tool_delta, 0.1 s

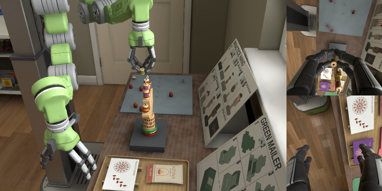R -250 636 638, 0 100 1, 94 1 -33, 126, tips 18 -74 147, 18 74 147, -18 74 147, -18 -74 147. L -26 509 1014, -1 100 1, 100 1 -4, 0, tips 19 5 146, 18 -6 145, -18 -15 146, -18 13 146. Base. Camera 771, -2 53 85, 100 5 0

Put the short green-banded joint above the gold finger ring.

R500500500500500500500i500500500m500500500 L466511473499499507500t500493497i500510495m500512496r500488495
